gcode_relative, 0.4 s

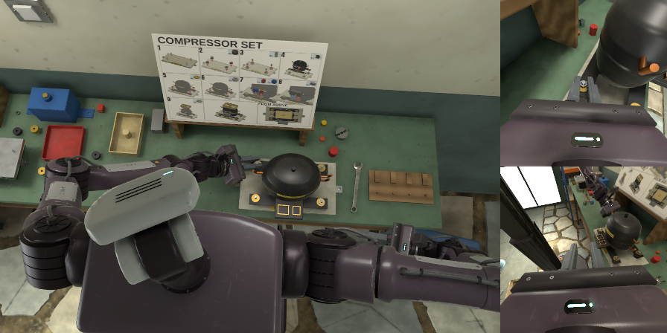R 175 -368 250, 19 90 -40, 98 -21 0, 24. L 437 -101 57, 30 -79 -53, -93 -36 1, 12. Base. Camera -10 -103 1339, 32 2 -95, 5 -100 0

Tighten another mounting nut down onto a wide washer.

T2 G91 G1 X1.0 Y0.0 Z-0.1 A0.0 B-0.1 C-14.3 S0.0
